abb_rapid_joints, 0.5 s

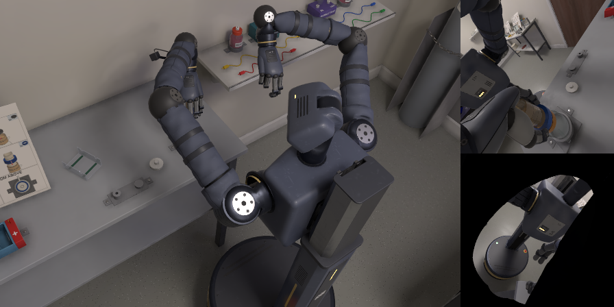R joints 118 37 -90 95 -28 106 92, 371 -130 1062, 0 0 -100, -94 34 0, 44, tips 15 18 125, 23 76 125, 6 76 125, -10 40 66, -21 39 60. L joints 118 9 -121 65 140 -115 -158, 507 114 959, 0 0 -100, 91 -41 0, 52, tips 15 -16 124, 21 -81 125, 4 -83 125, -13 -76 121, -28 -78 109. Torso joints 548. Base. Camera -382 665 2063, 47 -41 -78, -58 -81 8
T_ROB_R: MoveAbsJ [117.7,36.6,-90.5,95.3,-27.6,105.9,91.6], vmax, fine, tool0;
T_ROB_R: g_MoveTo 43.7;
T_ROB_R: Set_thumb [15.0,17.6,124.6];
T_ROB_R: Set_index [23.4,76.3,125.5];
T_ROB_R: Set_middle [6.5,76.2,125.1];
T_ROB_R: Set_ring [-9.9,40.1,66.5];
T_ROB_R: Set_little [-21.4,39.3,59.5];
T_ROB_L: MoveAbsJ [117.8,9.4,-121.3,64.7,139.6,-115.4,-158.0], vmax, fine, tool0;
T_ROB_L: g_MoveTo 51.5;
T_ROB_L: Set_thumb [15.2,-15.8,124.1];
T_ROB_L: Set_index [21.4,-81.3,125.1];
T_ROB_L: Set_middle [4.3,-83.4,125.2];
T_ROB_L: Set_ring [-12.7,-76.1,121.1];
T_ROB_L: Set_little [-28.0,-78.1,109.4];
Set_torso [547.7];
Set_base [0.0,0.0,0.0];

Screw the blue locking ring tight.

T_ROB_R: MoveAbsJ [117.7,36.6,-90.5,95.4,-27.7,105.8,91.6], vmax, fine, tool0;
T_ROB_R: g_MoveTo 43.6;
T_ROB_R: Set_thumb [14.9,18.2,124.0];
T_ROB_R: Set_index [23.4,76.2,125.5];
T_ROB_R: Set_middle [6.5,76.1,125.1];
T_ROB_R: Set_ring [-9.9,40.1,66.6];
T_ROB_R: Set_little [-21.1,39.5,59.0];
T_ROB_L: MoveAbsJ [116.0,16.1,-118.9,65.0,149.2,-108.1,-130.2], vmax, fine, tool0;
T_ROB_L: g_MoveTo 59.6;
T_ROB_L: Set_thumb [15.3,-10.6,124.4];
T_ROB_L: Set_index [21.8,-86.1,125.2];
T_ROB_L: Set_middle [4.3,-88.0,125.4];
T_ROB_L: Set_ring [-12.6,-81.0,121.3];
T_ROB_L: Set_little [-28.0,-83.0,109.4];
Set_base [0.1,0.0,0.0];
